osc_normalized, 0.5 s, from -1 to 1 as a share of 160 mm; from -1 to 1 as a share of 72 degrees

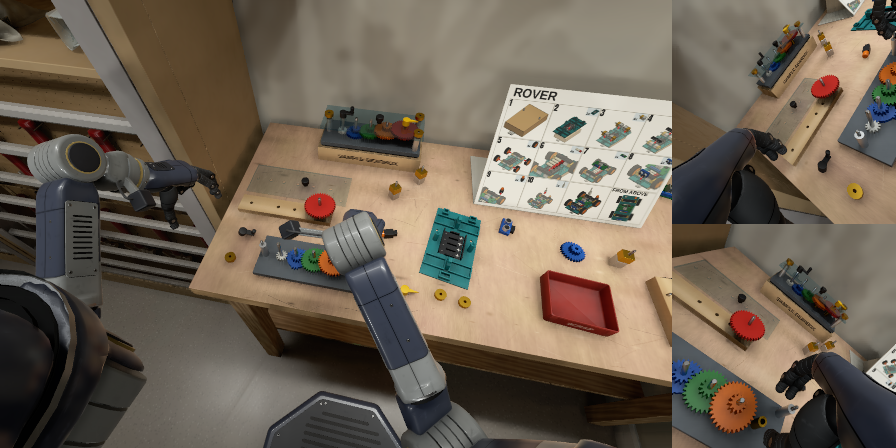R 434 54 120, 0 0 -100, 100 1 0, 42, tips 15 18 124, 24 75 126, 7 75 125, -10 40 66, -21 39 59. L 439 387 163, 0 0 -100, -90 43 0, 90, tips 15 6 124, 24 -99 125, 7 -99 125, -10 -40 66, -21 -39 59. Base. Head 12 55. Camera 103 17 684, 56 12 -82, 21 -98 0

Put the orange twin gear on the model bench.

[0.021, 0.217, -0.153, -0.002, 0.001, -0.005, 0.12, 0.000, 0.000, 0.000, 0.000, 0.000, 0.000, 0.000, 0.000, 0.000, 0.000, 0.000, 0.000, 0.000, 0.000, 0.000, 0.000, 0.000, 0.000, 0.000, 0.000, 0.000, -0.87, 0.000, 0.000, 0.000, 0.000, 0.000, 0.000, 0.000, 0.000, 0.000, 0.000, 0.000, 0.000, 0.000, 0.000, 0.000, 0.000, 0.000, 0.000, 0.000, 0.000]
